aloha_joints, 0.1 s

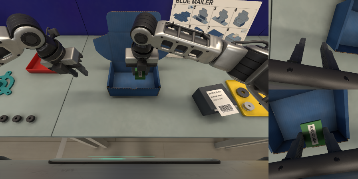R joints 68 18 -76 99 60 -98 75, 439 -25 129, 17 0 -99, 0 -100 0, 43. L joints 53 60 -57 120 71 -83 54, 416 219 146, 21 -17 -96, -1 -98 17, 35. Torso joints 484. Base. Head 0 57. Camera 110 0 503, 54 0 -84, 0 -100 0
[0.925, 1.051, -0.990, 2.095, 1.238, -1.456, 0.941, 0.32, 1.178, 0.319, -1.318, 1.730, 1.054, -1.702, 1.304, 0.39, 0.484, 0.000, 0.000, 0.000, 0.001, 1.001]

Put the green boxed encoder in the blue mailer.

[0.924, 1.051, -0.990, 2.094, 1.237, -1.455, 0.941, 0.32, 1.175, 0.173, -1.377, 1.599, 1.014, -1.653, 1.341, 0.30, 0.485, 0.000, 0.000, 0.000, 0.001, 1.001]
